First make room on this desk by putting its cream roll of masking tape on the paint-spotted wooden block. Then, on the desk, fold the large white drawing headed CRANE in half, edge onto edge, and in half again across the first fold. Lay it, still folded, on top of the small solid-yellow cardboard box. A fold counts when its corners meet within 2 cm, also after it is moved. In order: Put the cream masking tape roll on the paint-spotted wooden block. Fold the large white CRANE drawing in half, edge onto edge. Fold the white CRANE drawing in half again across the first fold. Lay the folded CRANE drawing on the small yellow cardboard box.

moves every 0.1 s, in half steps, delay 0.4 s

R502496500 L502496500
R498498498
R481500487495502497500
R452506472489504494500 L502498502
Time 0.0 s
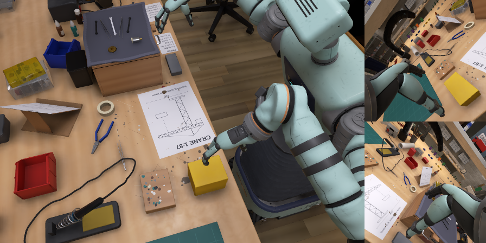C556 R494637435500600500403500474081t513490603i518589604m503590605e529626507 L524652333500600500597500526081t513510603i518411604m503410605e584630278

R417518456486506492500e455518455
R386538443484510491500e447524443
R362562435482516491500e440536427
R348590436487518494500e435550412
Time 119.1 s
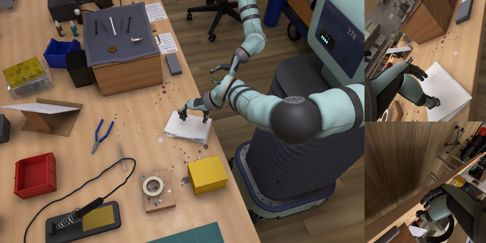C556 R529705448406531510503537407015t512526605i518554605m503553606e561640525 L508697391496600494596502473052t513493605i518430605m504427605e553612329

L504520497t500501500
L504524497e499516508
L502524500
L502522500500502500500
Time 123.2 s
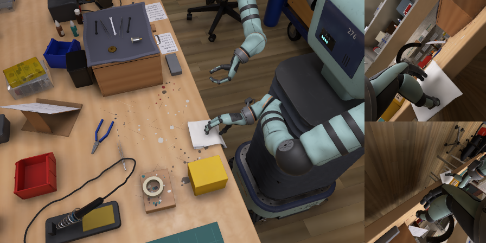C556 R529705448406531510503537407015t512526605i518554605m503553606e561640524 L526713387446582482580557519056t513495604i518426605m504427605e568658333

L502486498507500472500e499488474
L500486498508500466500e497486474
L498486498508500464500
L500484498508500464500
L500484498510500466500
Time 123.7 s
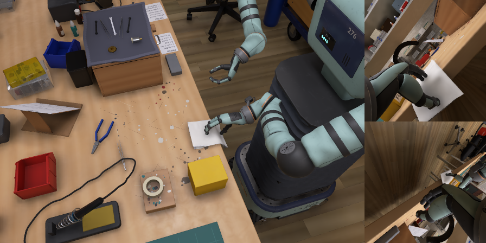C556 R529705448406531510503537407015t512526605i518554605m503553606e561640524 L527713387455588485586548520056t513495604i518426605m504427605e569656329

L498484498510500466500
L498486498508500466500e484466491
L498488498506500468500
L498488498505500473500
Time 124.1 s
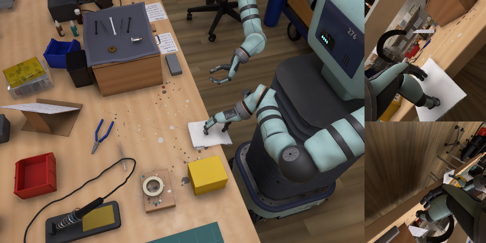C556 R529705448406531510503537407015t512526605i518554605m503553606e561640524 L527710387480597490595522522056t513495604i518426605m504427605e567651324

L498488498506500479500
L498492498504500487500
hold
hold
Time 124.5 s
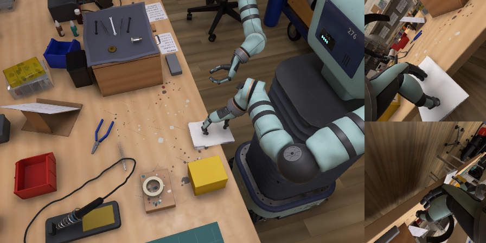C556 R529705448406531510503537407015t512526605i518554605m503553606e561640524 L527708387504600496597497522056t513495604i518426605m504427605e564645323

L504500501498504511500
L505502503497508519500
L501504506498512521500
L495504507497518519500
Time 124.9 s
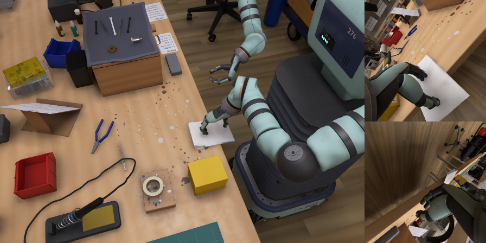C556 R529705448406531510503537407015t512526605i518554605m503553606e561640524 L527707387513599498597488522056t513495604i518426605m504427605e563644322

L493502507499520514500
L493500507500518510500e496490499
L495498505499514506500
L494496503501510504500
